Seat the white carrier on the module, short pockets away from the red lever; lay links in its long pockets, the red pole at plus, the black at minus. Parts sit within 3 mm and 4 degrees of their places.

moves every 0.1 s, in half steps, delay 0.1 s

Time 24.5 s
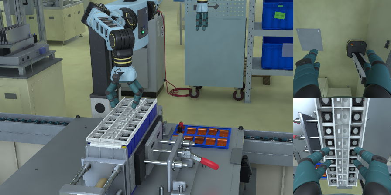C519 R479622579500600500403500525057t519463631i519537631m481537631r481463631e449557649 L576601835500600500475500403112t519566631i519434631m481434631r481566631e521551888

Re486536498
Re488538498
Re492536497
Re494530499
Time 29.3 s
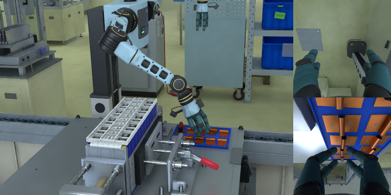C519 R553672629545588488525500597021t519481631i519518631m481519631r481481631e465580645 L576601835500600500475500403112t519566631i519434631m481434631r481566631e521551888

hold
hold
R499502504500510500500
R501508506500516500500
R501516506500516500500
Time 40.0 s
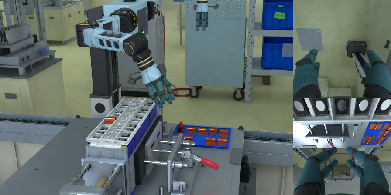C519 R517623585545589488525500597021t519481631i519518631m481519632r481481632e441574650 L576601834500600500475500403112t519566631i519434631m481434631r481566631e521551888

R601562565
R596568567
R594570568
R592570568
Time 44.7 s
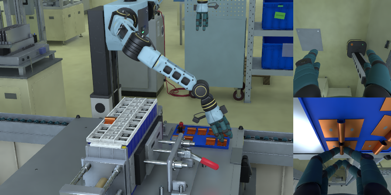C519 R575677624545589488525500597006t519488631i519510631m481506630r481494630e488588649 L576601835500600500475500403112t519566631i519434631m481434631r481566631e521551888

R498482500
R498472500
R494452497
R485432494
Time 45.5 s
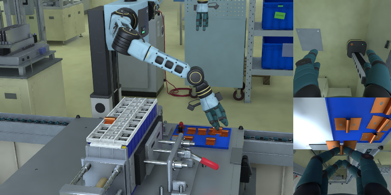C519 R568660620545588488525501597006t519488631i519510631m481506630r481494630e477581645 L577601835500600500475500403112t519566631i519434631m481434631r481566631e521551888

R397420451
R397420451
R397420451
R397420451
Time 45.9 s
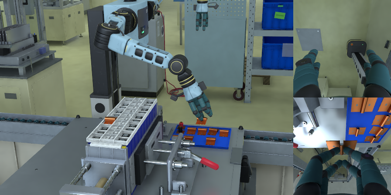C519 R551647611545588488525501597006t519488631i519510631m481506630r481494630e459576645 L576601834500600500476500403112t519566631i519434631m481434631r481566631e521551888

R397422451e421492520
R398420449e429496521
R396420448e437500522
R396422448e445500523
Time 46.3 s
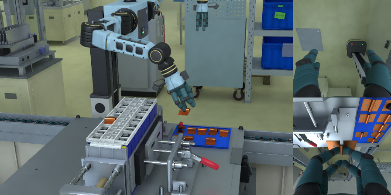C519 R533633602545588488525501597006t519488631i519510631m481506630r481494630e445574648 L576601835500600500475500403112t519566631i519434631m481434631r481566631e521552888

R394430444e455500520
R395440440e467502518
R392456434e478504511
R390472428
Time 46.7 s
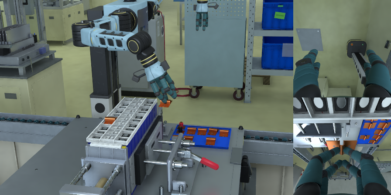C519 R515622592545588488525500597006t519488631i519510631m481506630r481494630e436574652 L576601835500600500475500403112t519566631i519434631m481434631r481566631e521551888

R398484429
R408494434
R426506446
R443518458
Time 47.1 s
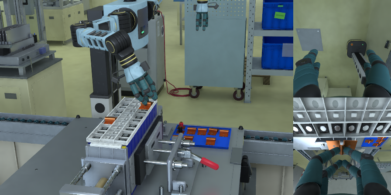C519 R498619580545588489525500597006t519488631i519510631m481506630r481494630e435574653 L576601834500600500475500403112t519566631i519434631m481434631r481566631e521551888

R465524473
R481524488
R492518497
hold
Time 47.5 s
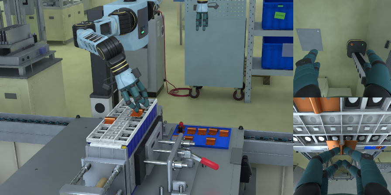C519 R493624575545588489525500597006t519488631i519510631m481506630r481494630e437575652 L576601834500600500475500403112t519566631i519434631m481434631r481566631e521551888

hold
hold
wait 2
R498500504
R497506506500498500500
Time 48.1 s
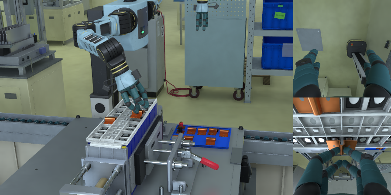C519 R493624575545588488525500597006t519488631i519510631m481506630r481494630e437575652 L576601834500600500475500403112t519566631i519434631m481434631r481566631e521551888

R497514506
R498518504
R498518502
R498514502
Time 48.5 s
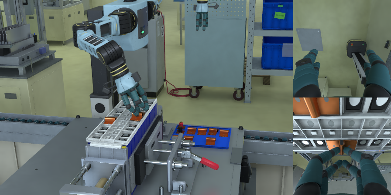C519 R493627575545589489524500597006t519488631i519510631m481506630r481494630e437575652 L576601834500600500475500403112t519566631i519434631m481434631r481566631e521551888

hold
hold
hold
hold
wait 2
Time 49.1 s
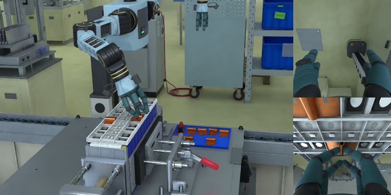C519 R493629575545589489524500597006t519488631i519510631m481506630r481494630e437575652 L576601834500600500475500403112t519566631i519434631m481434631r481566631e521551888

R499498504
hold
hold
Ri500487494
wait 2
Rt500504499i500493497m500495498r500505498
R498496504t500501500i500500501m500501500r500501500
Rt500498500i500502500m500502500r500498500
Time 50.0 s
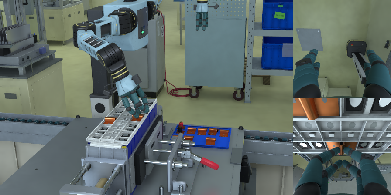C519 R493629575545589489524500597006t519488631i519510631m481506630r481494630e437575652 L576601834500600500475500403112t519566631i519434631m481434631r481566631e521551888

Rt500496500i500504500m500504500r500496500
Rt500492500i500507499m500509500r500489500
R498496502m500509500
R498492502t500498500m500508500r500492500
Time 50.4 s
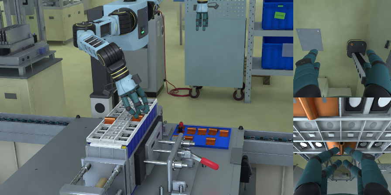C519 R493629576545589489524500597014t519484631i519514631m481510631r481490631e437575652 L576601834500600500475500403112t519566631i519434631m481434631r481566631e521551888

R500484502
R505462509t500501500e496502503
R514444518
R539450545
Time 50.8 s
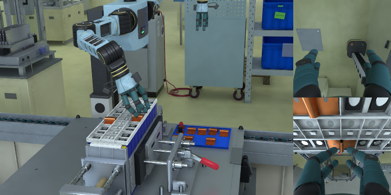C519 R493626576545589489524500597021t519482631i519519631m481518631r481482631e436575652 L576601834500600500475500403112t519566631i519434631m481434631r481566631e521551888

R565470575
R585492595
R592506602r500499500e478498511
R590522604e485500508
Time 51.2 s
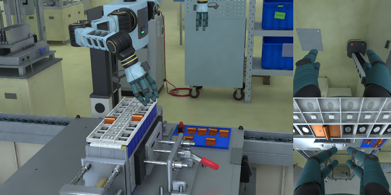C519 R503620586545589488525501597021t519481631i519519631m481518631r481482631e432574654 L576601834500600500475500403112t519566631i519434631m481434631r481566631e521551888

R585534606e494500503
R577548607e498498500
R569558606e502498496
R563568605e509498493
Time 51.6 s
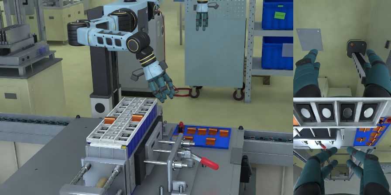C519 R518625603544589488525501597021t519481631i519519631m481518631r481481631e431574655 L576601835500600500475500403112t519566631i519434631m481434631r481566631e521551887

R559574604e516498488
R555578604e524498485
R553578604500500498500e533500480
R554578602e543502475
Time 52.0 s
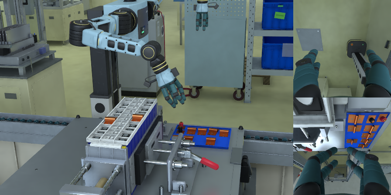C519 R529638621545589488525501597021t519481631i519519631m481518631r481481631e433573654 L576601835500600500475500403112t519566631i519434631m481434631r481566631e521551888

R554576602e556506473
R554576602e566510474
R554576600e576516473
R549574591
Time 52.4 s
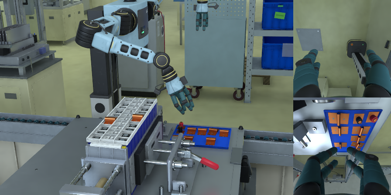C519 R538651638545588487525501597021t519481631i519519631m481518631r481481631e442574649 L576601835500600500475500403112t519566631i519434631m481434631r481566631e521551888

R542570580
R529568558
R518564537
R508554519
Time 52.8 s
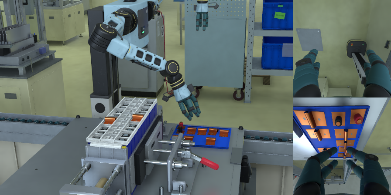C519 R546664652545588488525501597021t519481631i519519631m481518631r481481631e456578645 L576601835500600500475500403112t519566631i519434631m481434631r481566631e521551888

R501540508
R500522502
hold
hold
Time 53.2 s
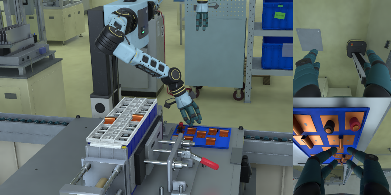C519 R548672655545588488525501597021t519481631i519519631m481518631r481481631e462580645 L576601835500600500475500403112t519566631i519434631m481434631r481566631e521551888

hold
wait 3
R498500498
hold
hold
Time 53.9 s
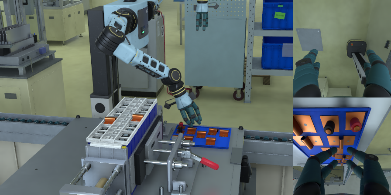C519 R548673654545588488525501597021t519481631i519519631m481518631r481481631e462580645 L576601835500600500475500403112t519566631i519434631m481434631r481566631e521551888

hold
R496502499500502500500
R496506499
R496514499
R498520502
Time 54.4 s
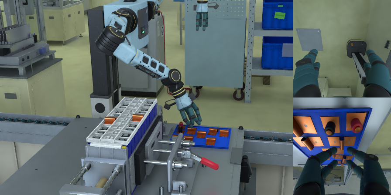C519 R547674654545588488525501597021t519481631i519519631m481518631r481481631e462580645 L576601835500600500475500403112t519566631i519434631m481434631r481566631e521551888

R498520502
R498516500
R498510500
hold
